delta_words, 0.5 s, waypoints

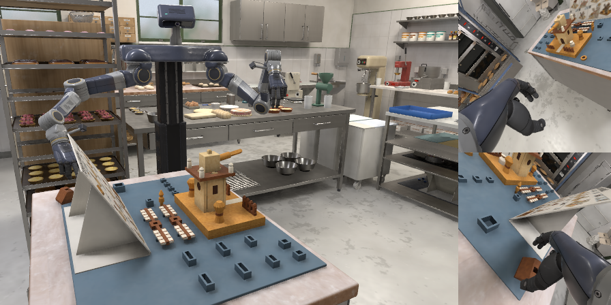R -562 467 1200, 0 100 0, 72 0 -70, 81, tips 15 -1 124, 24 95 125, 6 94 125, -10 40 66, -21 39 60. L 206 237 1591, 1 100 0, -12 0 99, 48, tips 15 -15 124, 24 -78 125, 6 -78 125, -10 -40 66, -21 -39 60. Base. Camera 1448, 0 28 96, 100 -1 0

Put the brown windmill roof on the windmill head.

R left 26 down 4 near 18 ccw 1t500500500i500500500m500500500r500499499l500500500 L right 0 tipaway 0 close 1t500500500i500500500r500500500l500499499 B500500500
